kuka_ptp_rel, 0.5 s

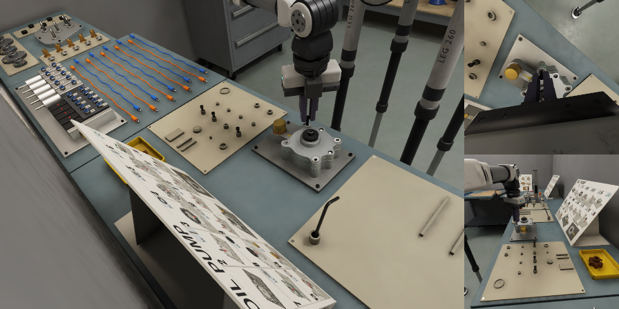R joints 48 93 -85 137 -84 91 -151, 543 114 83, -1 0 -100, -87 50 1, 9. Torso joints 580. Base. Camera 923 521 527, -28 -65 -71, -85 51 -13

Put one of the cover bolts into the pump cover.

PTP_REL {A1 -0.04, A2 -0.28, A3 -0.76, A4 0.10, A5 -0.75, A6 -0.31, A7 0.09}
GRIP(5.8)
